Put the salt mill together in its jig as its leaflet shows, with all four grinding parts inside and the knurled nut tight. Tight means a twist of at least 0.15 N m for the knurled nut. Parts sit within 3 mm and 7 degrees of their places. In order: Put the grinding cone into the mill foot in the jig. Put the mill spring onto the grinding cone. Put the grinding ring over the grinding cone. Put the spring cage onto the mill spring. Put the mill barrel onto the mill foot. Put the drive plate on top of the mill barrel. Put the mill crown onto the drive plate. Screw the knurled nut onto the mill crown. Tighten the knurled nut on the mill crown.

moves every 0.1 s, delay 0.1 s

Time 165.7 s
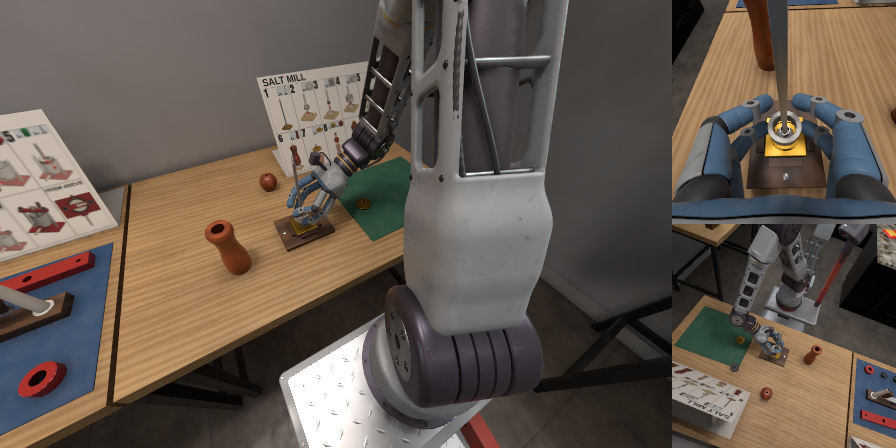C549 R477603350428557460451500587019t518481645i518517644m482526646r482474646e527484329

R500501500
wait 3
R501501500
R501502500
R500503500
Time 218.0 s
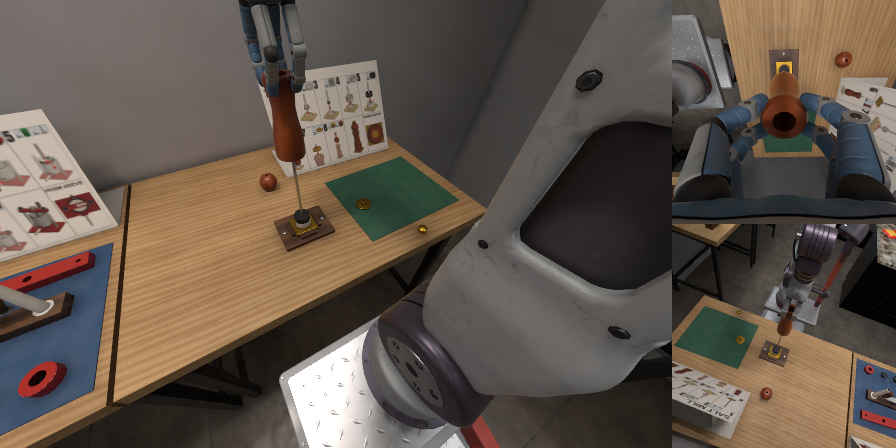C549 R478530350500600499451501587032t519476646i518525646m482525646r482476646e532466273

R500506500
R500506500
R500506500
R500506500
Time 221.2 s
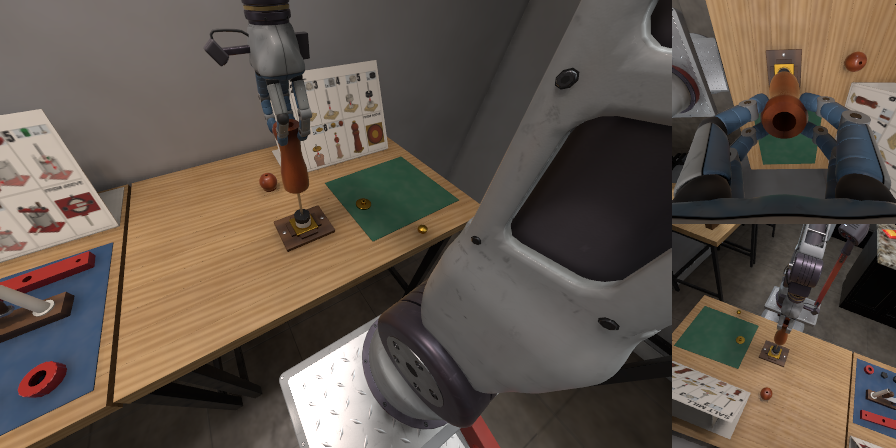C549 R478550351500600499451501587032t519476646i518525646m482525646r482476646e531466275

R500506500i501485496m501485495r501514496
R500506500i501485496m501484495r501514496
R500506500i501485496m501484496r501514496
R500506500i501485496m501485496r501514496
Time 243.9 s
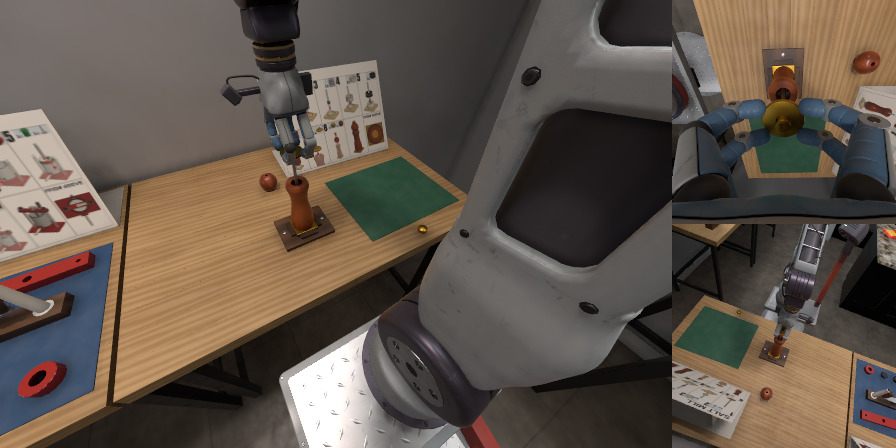C549 R478563351500600499451501587031t518475630i518523630m482522630r482476630e528466279

hold
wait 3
R500501499r500506497
R500502499
R500502499
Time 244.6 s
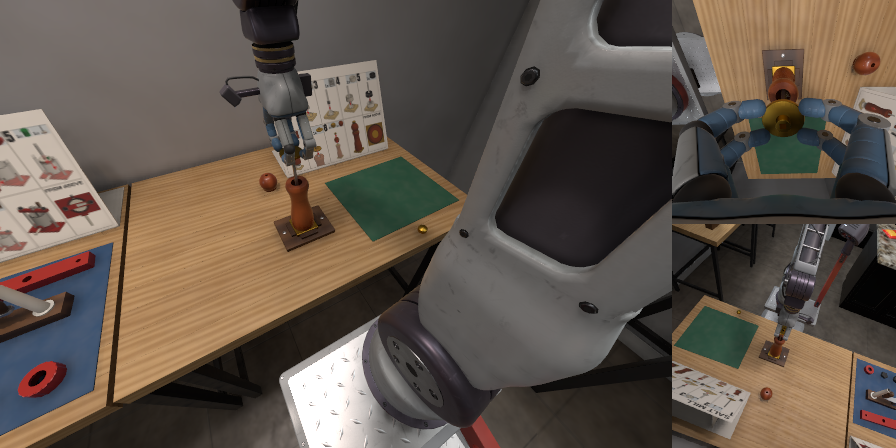C549 R478563351500600499451501587031t518475630i518523630m482522630r482476630e528466279

R500502500
R500502500
R501502500
R501502500
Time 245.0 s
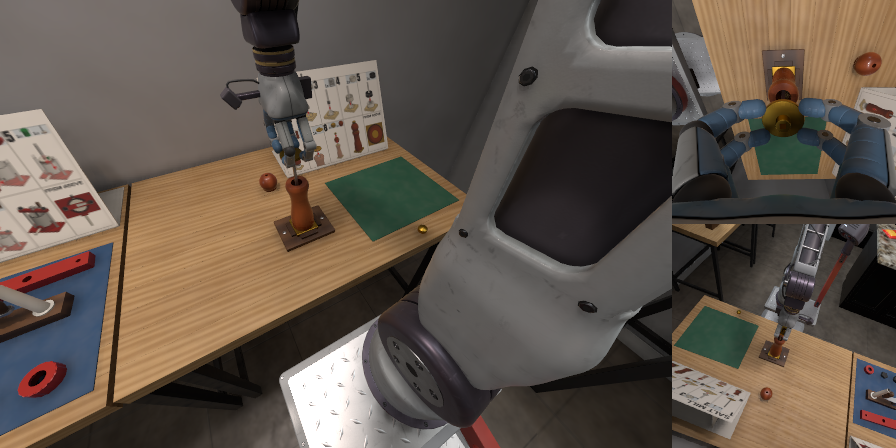C549 R478564351500600499451501587031t518475630i518523630m482522630r482476630e528466279

R500502500
R500503500
R500503500
R500503500
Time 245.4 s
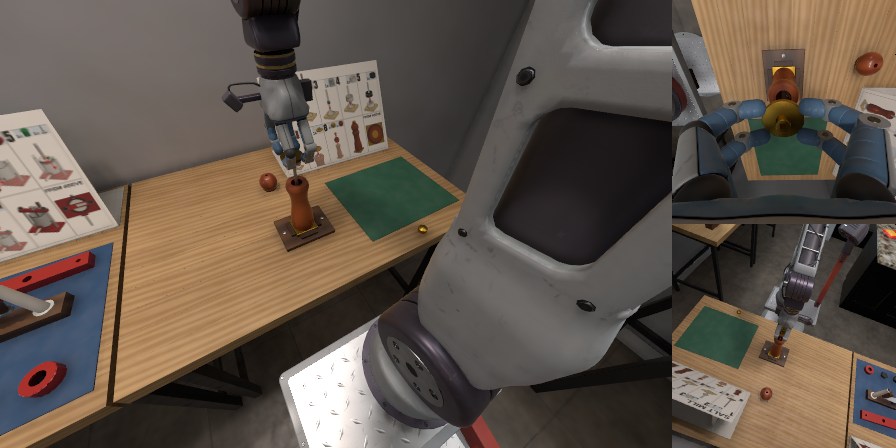C549 R478565351500600499451501587031t518475630i518523630m482522630r482476630e528466279

R499503500
R500503500
R500504500
R500503500
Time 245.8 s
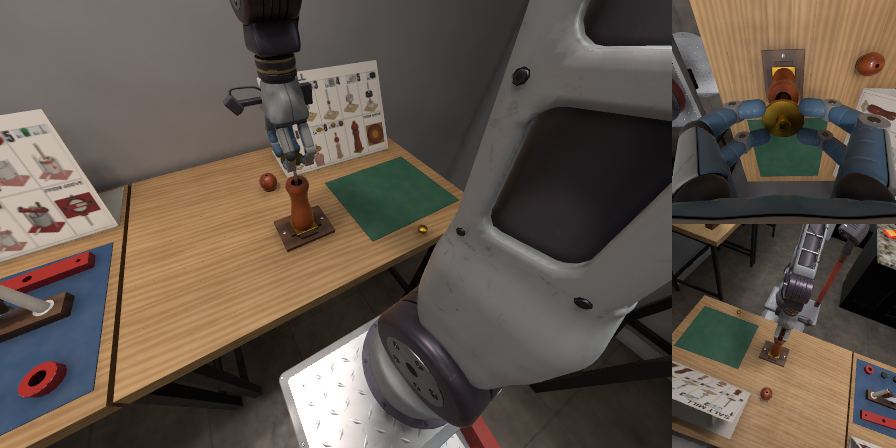C549 R478566351500600499451501587031t518475630i518523630m482522630r482476630e528466280

R500503500
R500503500
R500504500
R500504500
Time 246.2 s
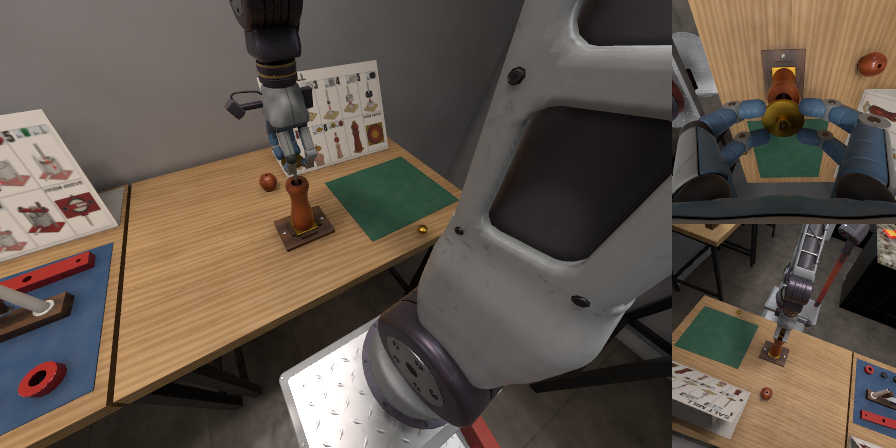C549 R478568351500600499451501587031t518475630i518523630m482522630r482476630e527466280

hold
R500501500
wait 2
R500500499
R500501499
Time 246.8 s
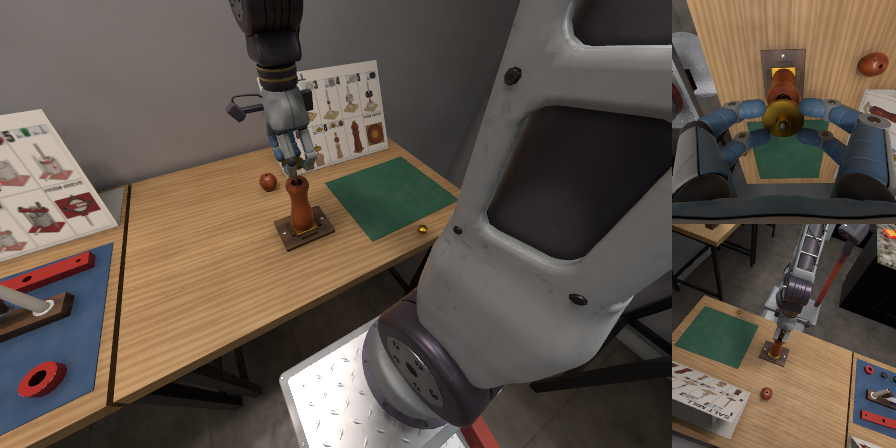C549 R478569351500600499451501587031t518475630i518523630m482522630r482476630e527466281

R500502499
R500504500
R500504500
R500504500
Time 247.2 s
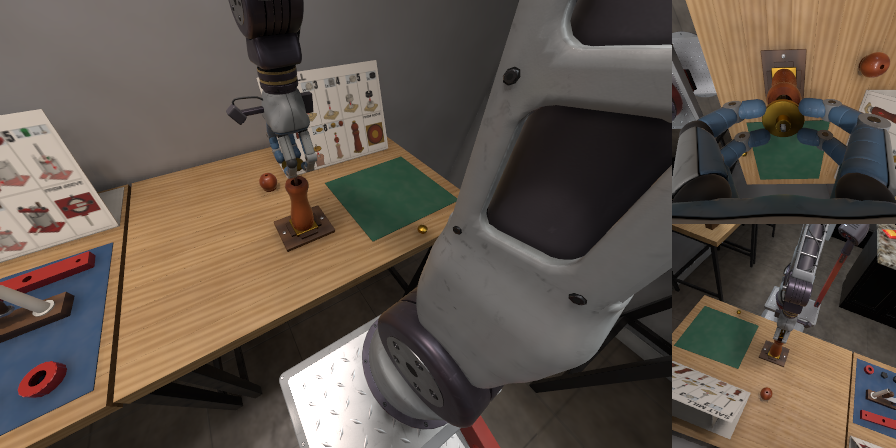C549 R478570351500600499451501587031t518475630i518523630m482522630r482476630e527466281

R500504500
R500505500
R500506500
R500506500
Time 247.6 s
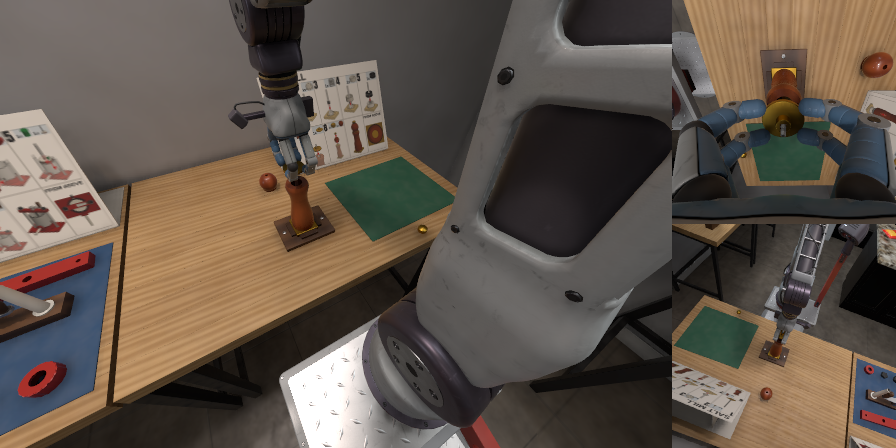C549 R478572351500600499451501587031t518475630i518523630m482522630r482476630e526466282

R500506500
R500506500
R500506500
R500506500
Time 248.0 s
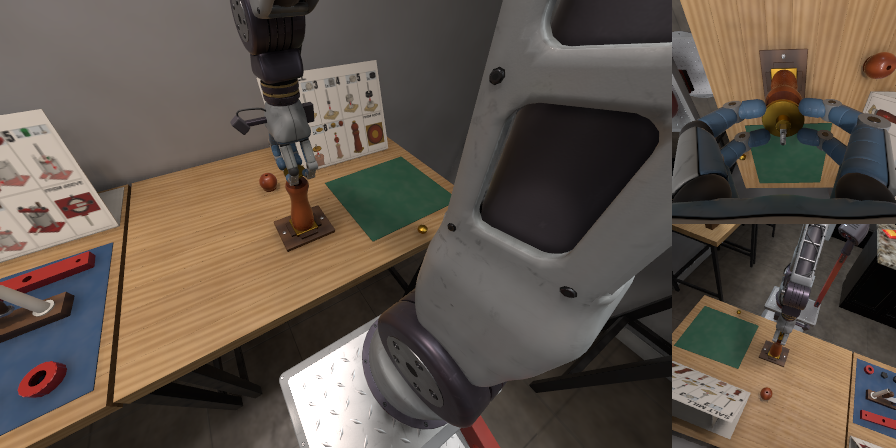C549 R478575351500600499451501587031t518475630i518523630m482522630r482476630e525467283

R500506500
R500506500
R499505500
R499505500
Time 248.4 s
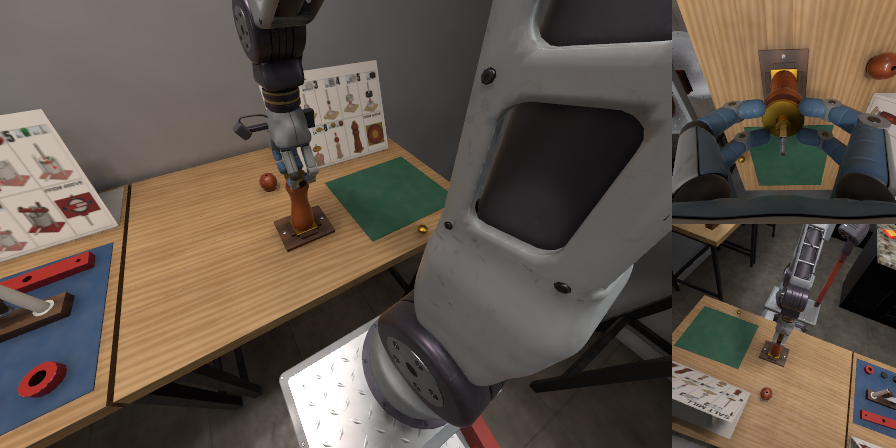C549 R478577351500600499451501587031t518475630i518523630m482522630r482476630e525467284

R500505500
R500504499
R500503499
R500503500
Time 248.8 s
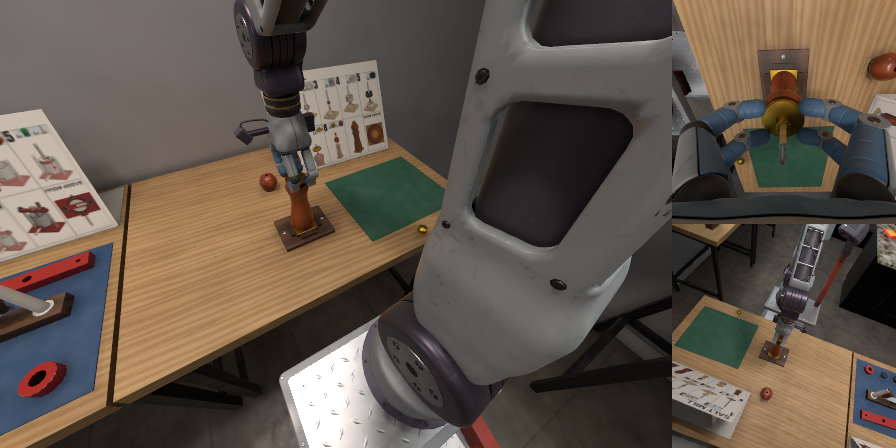C549 R478579350500600499451501587031t518475630i518523630m482522630r482476630e524467284

R500503500
R500502500
R500502500
R500503500
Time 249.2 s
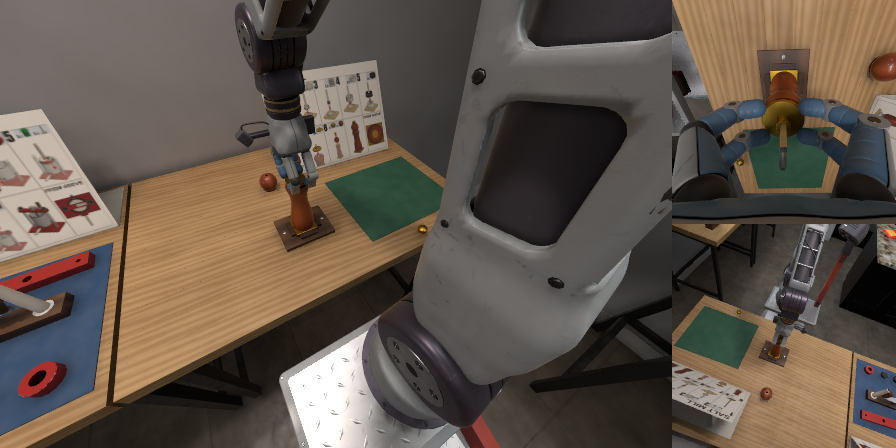C549 R478580351500600499451501587031t518475630i518523630m482522630r482476630e524467285

hold
R500502499
R500502500
R500503500
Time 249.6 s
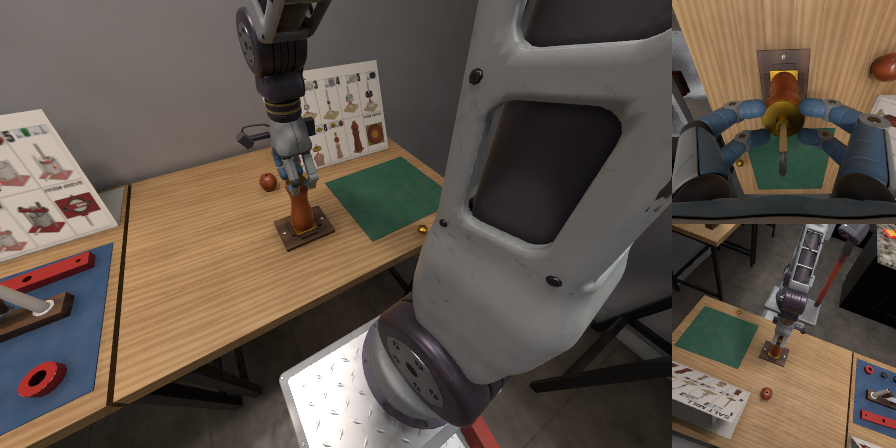C549 R478581350500600499451501587031t518475630i518523630m482522630r482476630e524467285

R500500500
Ri500496499
Rt500501499
Rr500505498
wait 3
Ri500498500m500499500r500502500
Rt500499500i500501500m500501500r500499500
hold
Rm500501500
Rt500498500i500502500m500502500r500498500
Rt500497500i500503500m500503500r500497500
Rt500495500i500506500m500506500r500495500
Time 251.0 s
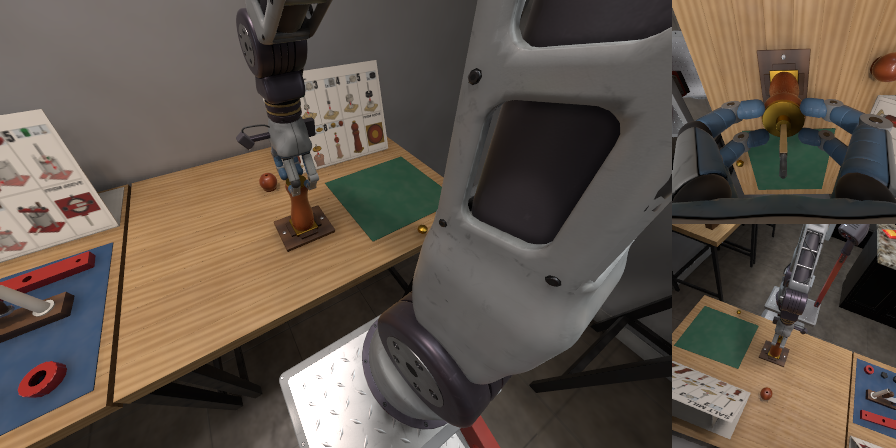C549 R478581350500600499451501587035t518473629i518524630m482524630r482475630e524467285

Rt500496501m500506500
Rt500498501
Ri500502500
hold
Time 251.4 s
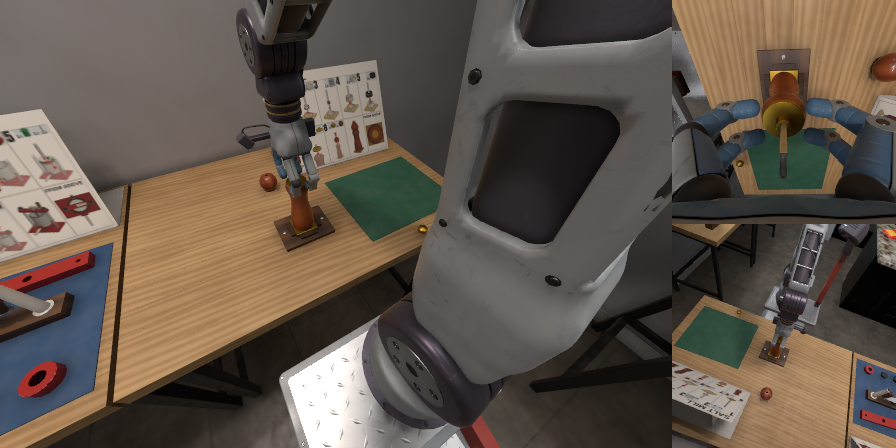C549 R478581350500600499451501587045t518469630i518530630m482530630r482470630e524467285

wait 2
R500496500
R500491500t500499500i500501500m500501500r500498500
R500486500
R499482500
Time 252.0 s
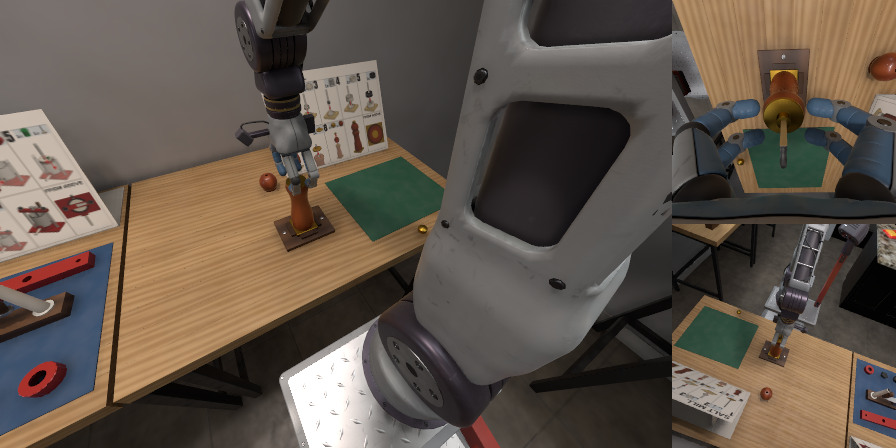C549 R478578350500600499451500587046t518469630i518531630m482531630r482469630e524467285

R499476500t500498502i500503502m500503502r500497502
R499471501t500498503r500498503
R500470501t500497504i500504505m500504505r500496505
R499470502t500499502i500501502m500501502r500499502
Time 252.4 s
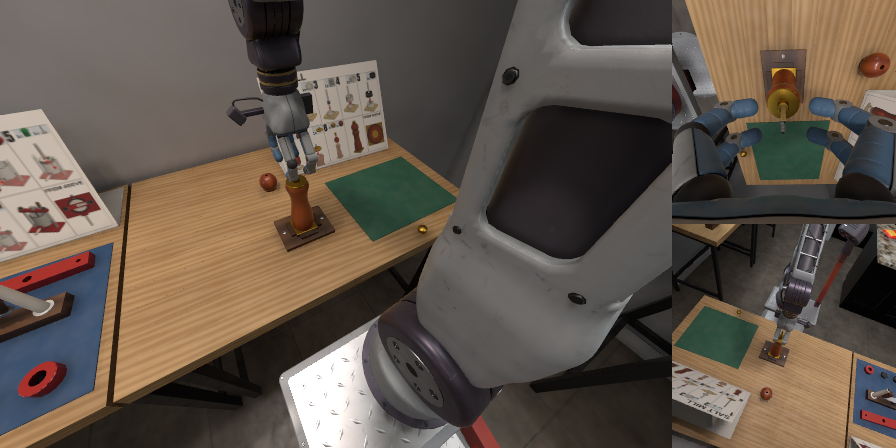C549 R478567351500600500451500587052t519466633i518534633m482534633r482466633e527466280

R499473502t500497504i500503504m500503504r500497504
R499477502t500499501i500500501m500500501r500500501
R500484502t500497503i500502503m500502503r500498503
R500488501
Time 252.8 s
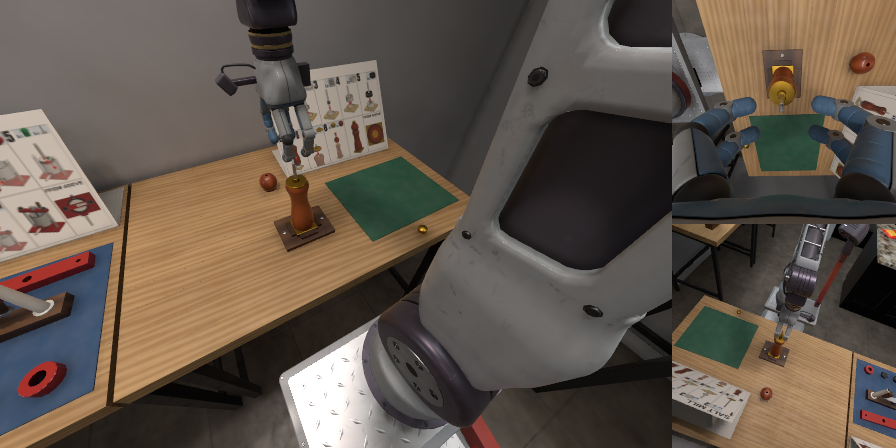C549 R477558351500600500451500587056t519464636i518536636m482536636r482464636e529466278

R500494500
hold
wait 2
Rt500498501i500502501m500502501r500498501
Rt500490506i500510506m500510506r500490506
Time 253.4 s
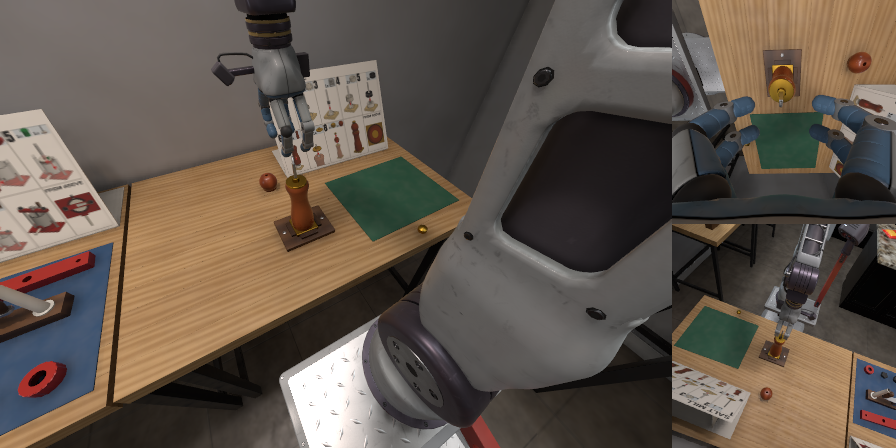C549 R477556351500600499451501587060t519462639i518538638m482538638r482462638e529466278

Rt500477509i500518509m500518509r500482509
Rt500470506i500526507m500525507r500475507
Rt500480502i500522503m500522503r500478503
Rt500489500i500517500m500517500r500483500
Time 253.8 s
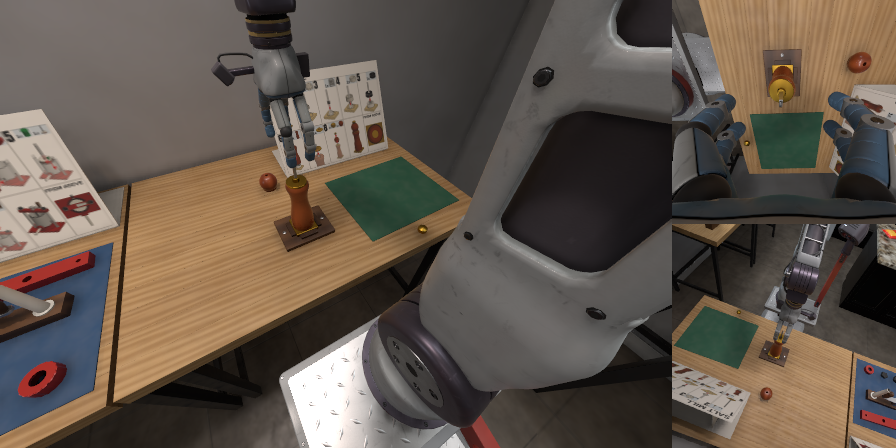C549 R477556351500600499451501587119t519431647i518566647m482565647r482434647e529466278

Rt500495499
hold
hold
R497500504t500501500i500498500m500498500r500502500
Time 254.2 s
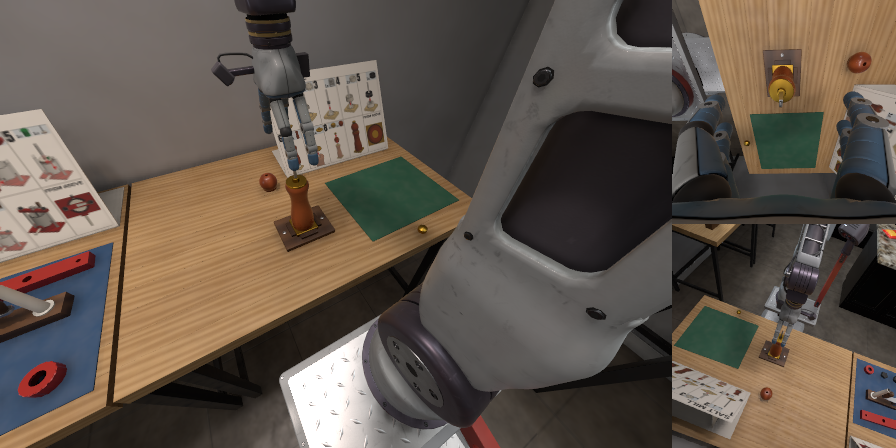C549 R477556351500600499451501587126t519426646i518575647m482574647r482425647e529466278

R494501509t500504500
R489502514i500497500m500497500r500503500
R487502518t500505502i500494502m500494502r500506502
R483503523t500501500i500499500m500499500r500501500
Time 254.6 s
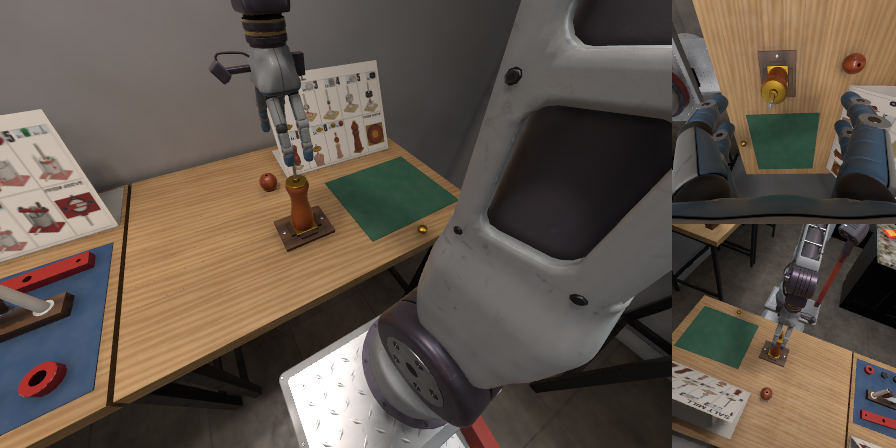C549 R474556355500600499451501587125t519430646i518571647m482571647r482429647e527466281

R481506527t500503499i500497499m500497499r500502499
R480508527t500505499i500495499m500495499r500505499
R480509527i500492499m500492499r500508499
R481509525t500506501i500491500m500491500r500510500
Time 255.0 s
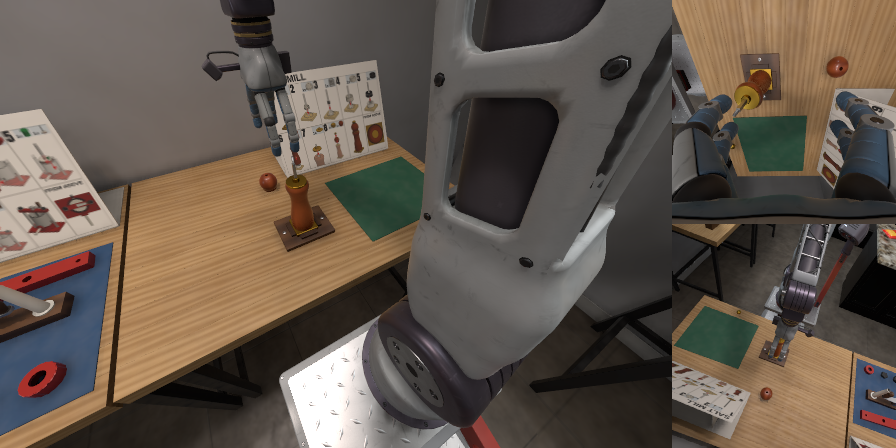C549 R467558366500600499451501587114t519435646i518565647m482565647r482435647e520469291

R481511525t500507500i500496500m500495500r500504500
R482513523t500508500i500495500m500495500r500505500
R483517524t500507500i500495500m500495500r500504500
R483520524t500505500m500495500r500504500
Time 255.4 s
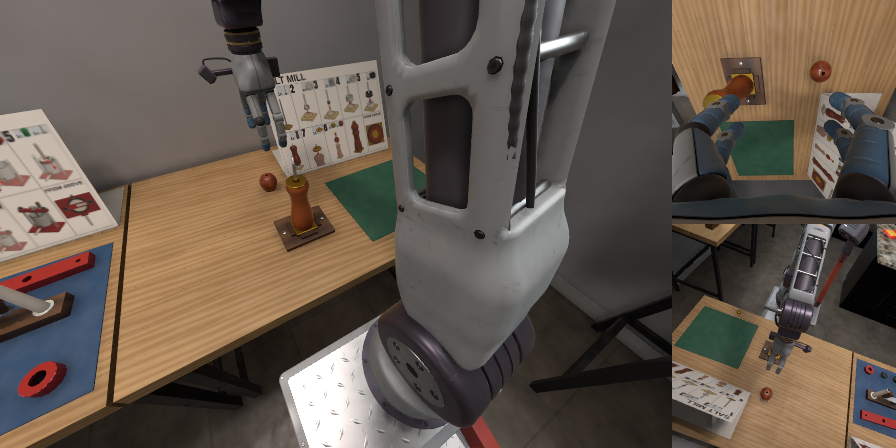C549 R458564377500600499451501587095t519445647i518557647m482556647r482443647e511474304

R483522524t500501500i500495500m500495500r500505500
R483525523i500495500m500495500r500505500
R484526522t500502500i500495500m500495500r500505500
R486528520i500495500m500495500r500505500
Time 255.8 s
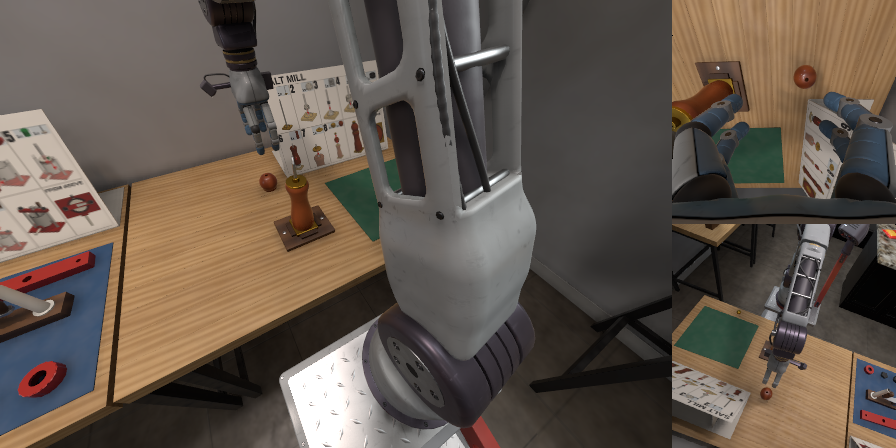C549 R451574386500600499451501587088t519447647i518551647m482550647r482449647e503481314

R488529517t500504500i500495500m500495500r500505500
R491530513t500503500i500495500m500495500r500505500
R493530510t500503500i500495500m500495500r500505500
R495531507t500503500i500496500r500504500
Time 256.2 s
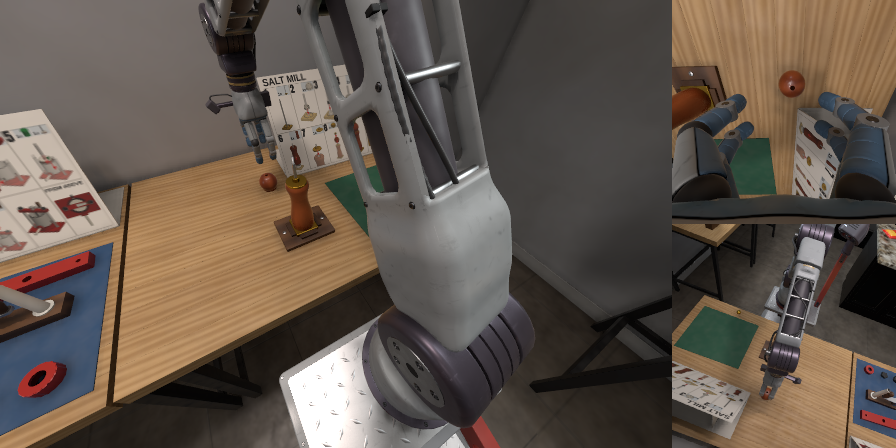C549 R447586392500600499451501587077t519451647i518545647m482544647r482455647e498487321

R497532506t500504500i500496500m500497500r500504500
R498529504t500504500
R498525502t500504500r500502500
R499519501t499500500
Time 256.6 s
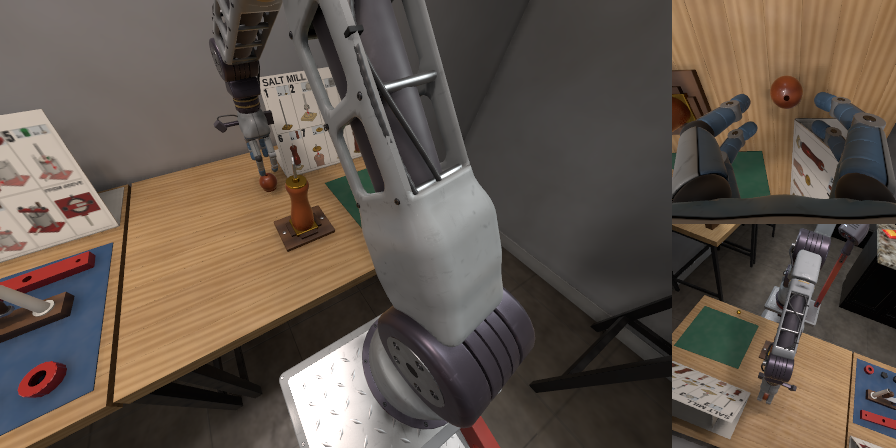C549 R446596394500600499451501587070t519456647i518542647m482542647r482458647e495490325

R500514500t500504500i500493500m500493500r500507500
R500507500t500501500i500499500m500499500r500501500
Rt500503500i500498500m500497500r500502500
Rt500501500i500503500m500503500r500497500
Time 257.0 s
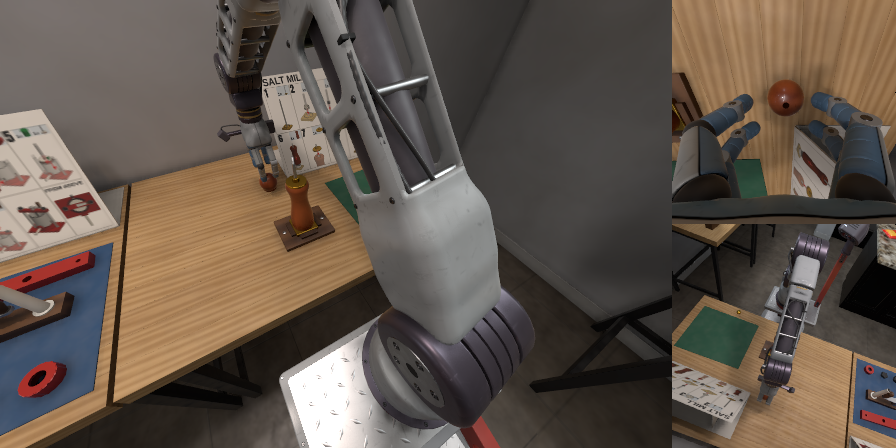C549 R446601394500600499451501587064t518459647i518539647m482540647r482460647e494492327

R500500500
Rm500502500
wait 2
R500502500
R499504500
R498506501
R498507501
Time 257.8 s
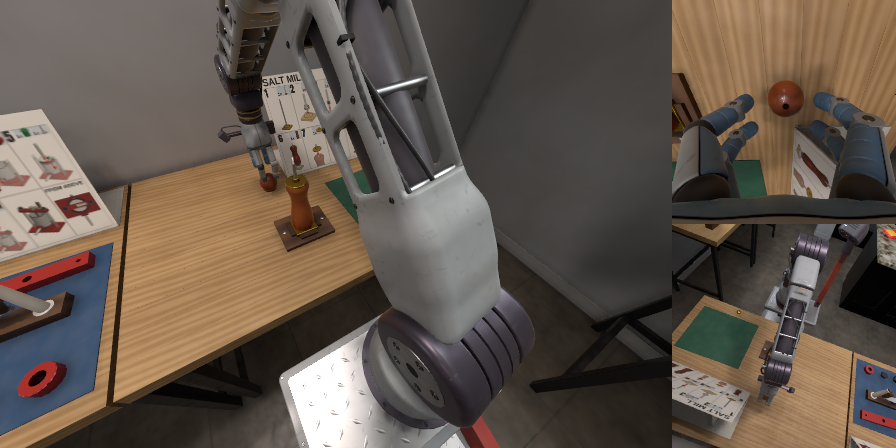C549 R446602394500600499451501587065t518459647i518541647m482541647r482459647e493493327

R499509501
R499511500r500501500
R499512500
R500512499t500501500i500499500m500499500
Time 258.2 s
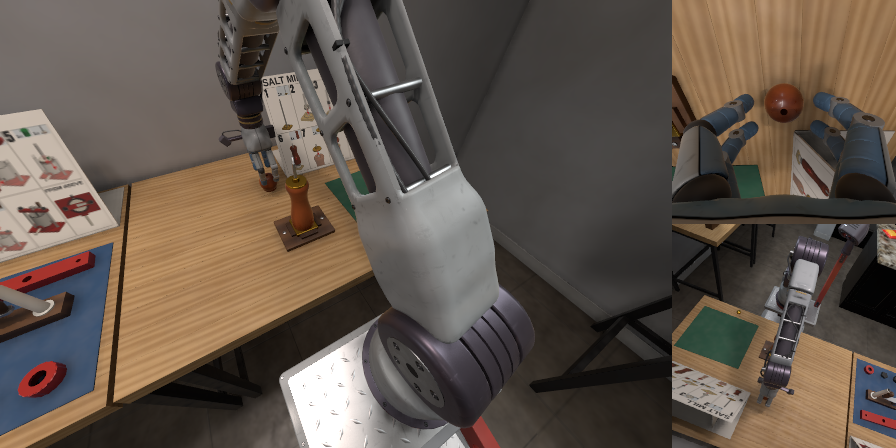C549 R445606394500600499451501587065t518459647i518541647m482541647r482459647e492495329

R500512500
R500512500
R500511500
R500509500
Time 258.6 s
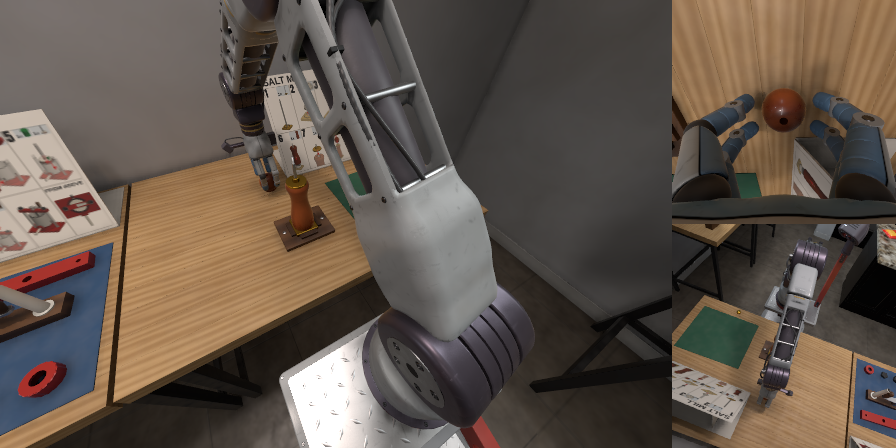C549 R445610394500600499451501587064t518460647i518540647m482540647r482460647e491496330

R500507500
R500505500
hold
hold
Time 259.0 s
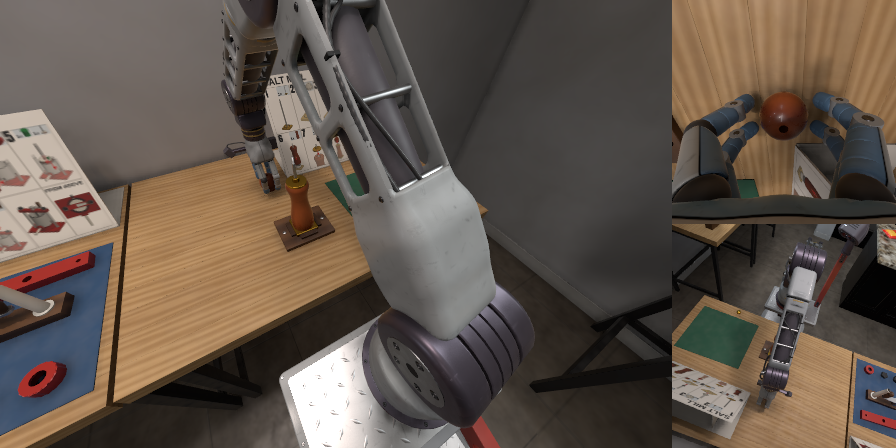C549 R445614394500600499451501587064t518460647i518540647m482540647r482460647e491497331

hold
R501500500t500503500i500497500m500497500r500503500
Rt500504499i500494499m500494499r500506499
Rt500501500i500499500m500499500r500501500
Rt500503500i500497500m500498500r500502500
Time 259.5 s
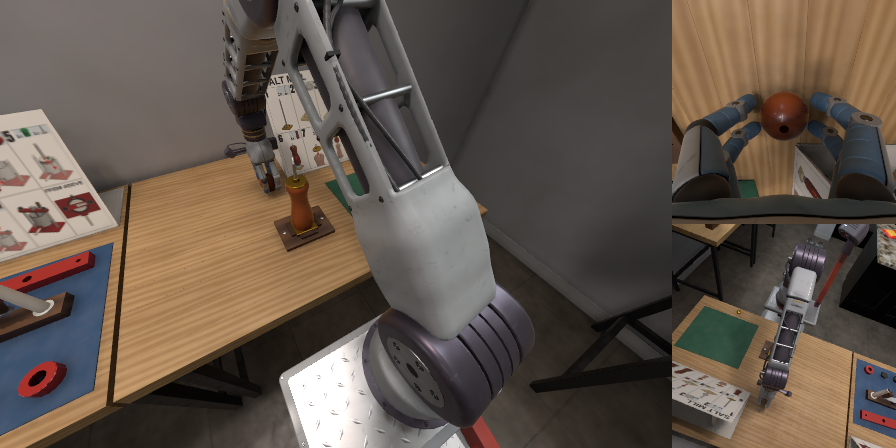C549 R445614394500600499451501587057t518463646i518536646m482536646r482463646e491497331

Rt500506500i500495500m500495500r500505500
Rt500509500i500491500m500491500r500509500
Rt500510500i500490500m500489500r500511500
Rt500510500i500489500m500489500r500511500
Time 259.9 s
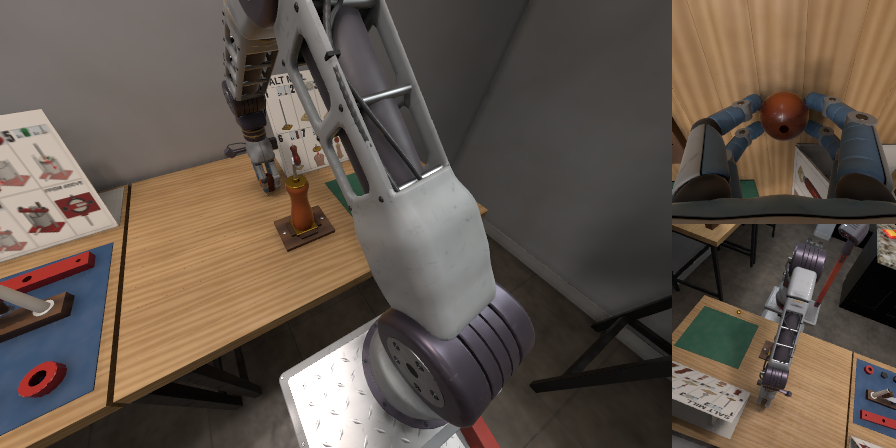C549 R445614394500600499451501587042t518471647i518529647m482529646r482471646e491497331

Rt500502499i500497499m500497499r500502499
Rt500505498i500492498m500493498r500506498
Rt500508497i500487496m500488496r500511496
Ri500488497r500511497
Rm500489497
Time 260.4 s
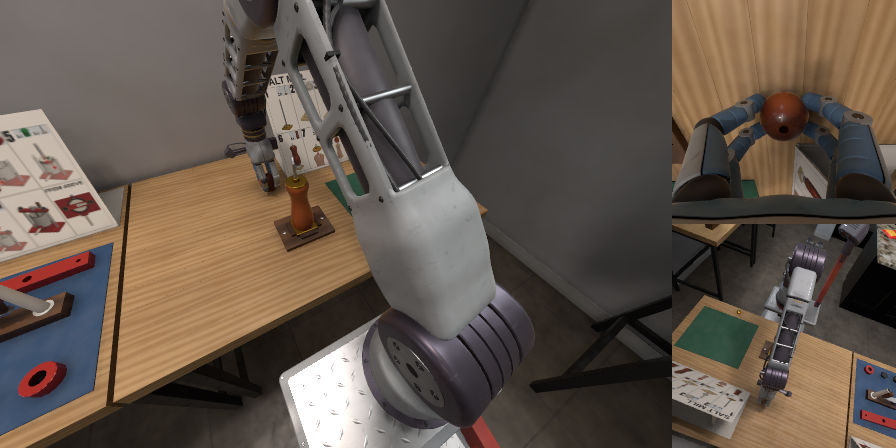C549 R445614394500600499451501587039t519472646i518528646m482527646r482473646e491497331

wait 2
R500496500
R500492500
R500487500
R501483499
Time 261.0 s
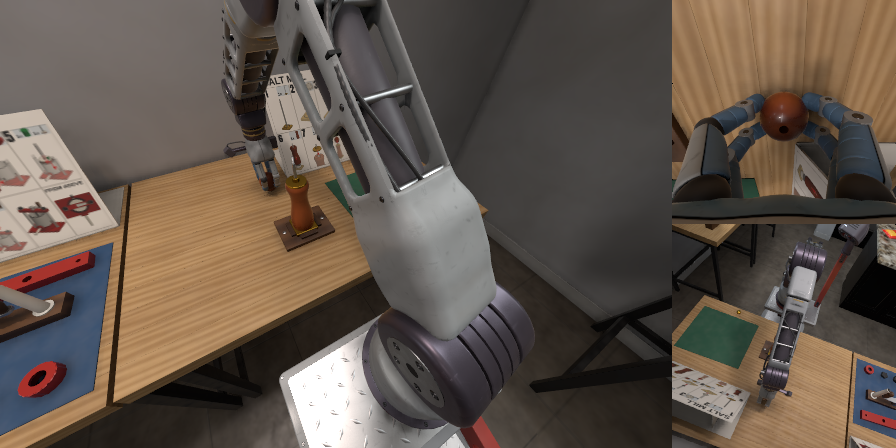C549 R445612394500600499451500587039t519472646i518528646m482527646r482473646e491496330

R501477498
R502474497
R503472496
R504472495
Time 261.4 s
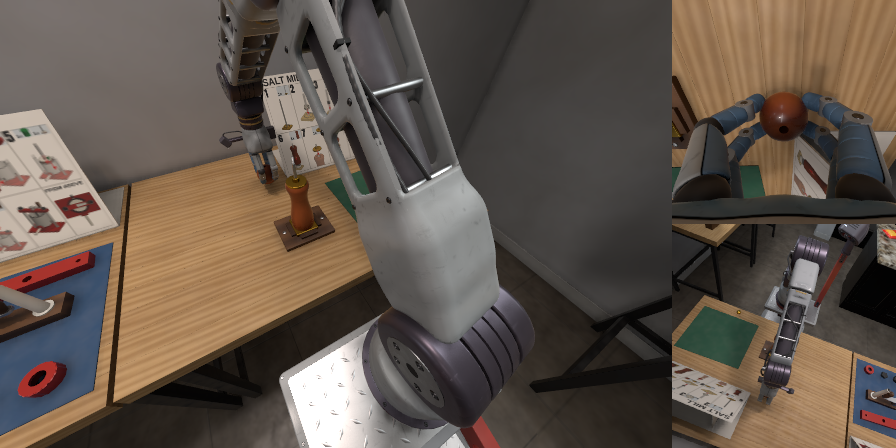C549 R446602393500600500451500587039t519472646i518528646m482527646r482473646e494492326

R505472493
R505472492
R506472491
R507473490
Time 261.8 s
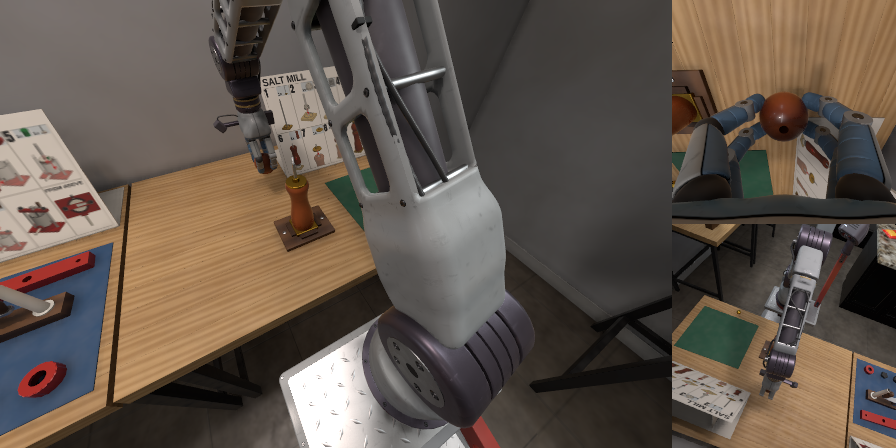C549 R448593391500600500451500587039t519472646i518528646m482527646r482473646e497488322

R508473490
R508473490
R508473489
R508475488
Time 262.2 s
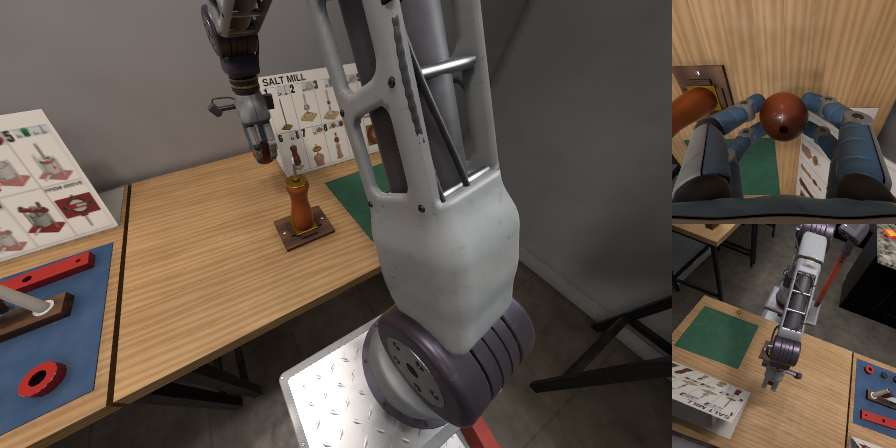C549 R451580386500600500451500587039t519472646i518528646m482527646r482473646e503481314

R508476488
R509477488
R509478488
R510479487
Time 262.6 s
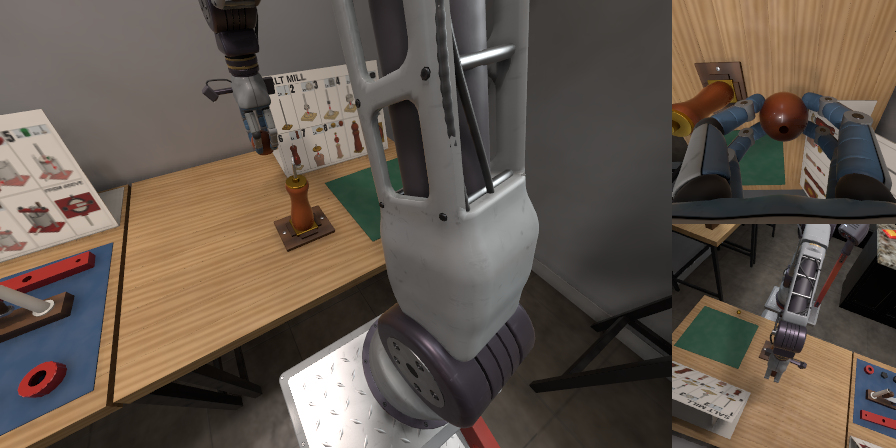C549 R454572382500600500451500587039t519472646i518528646m482527646r482473646e506478310

R510480486
R511481485
R512481485
R513481484
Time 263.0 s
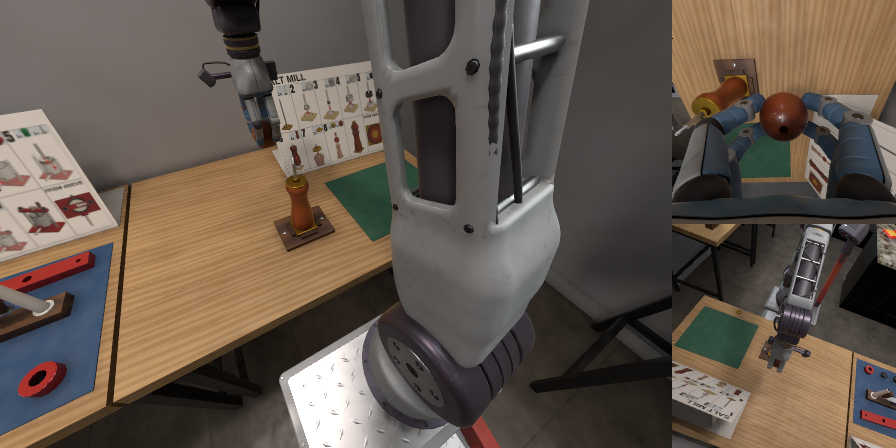C549 R458564376500600500451500587039t519472646i518528646m482527646r482473646e511474303

R514482482
R515483481
R517485480
R517487479
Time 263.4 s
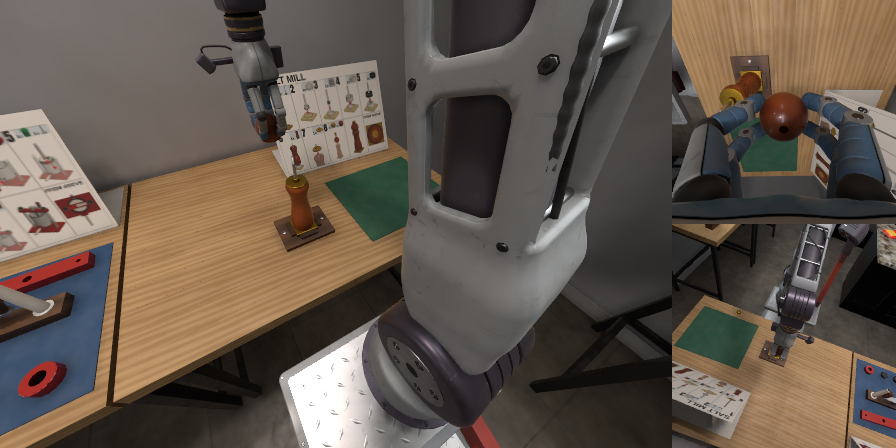C549 R464556369500600500451500587039t519472646i518528646m482527646r482473646e517470295

R516491479
R516494479
R516498479
R515501479
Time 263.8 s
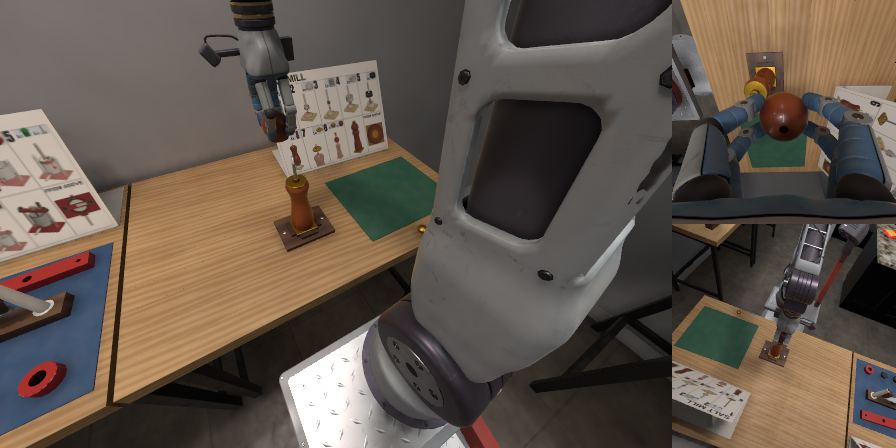C549 R472552360500600500451500587039t519472646i518528646m482527646r482473646e525467284

R513504481
R511504484
R509504488
R506504491
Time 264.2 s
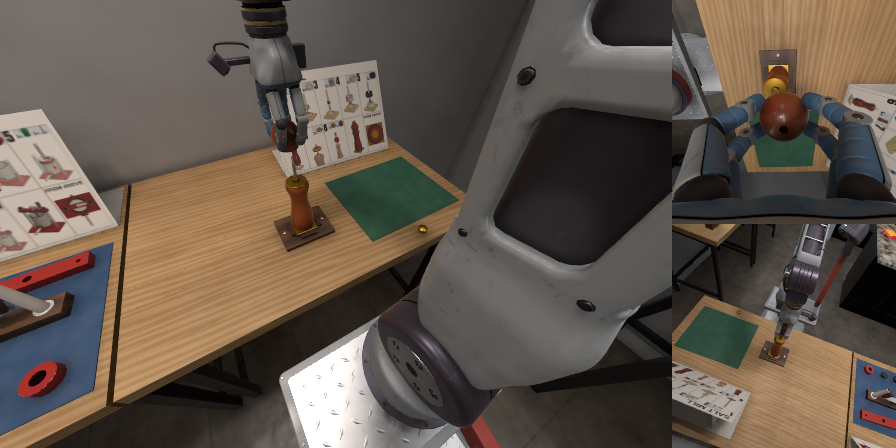C549 R477554353500600500451500587039t519472646i518528646m482527646r482473646e529466278

R503503495
hold
hold
hold
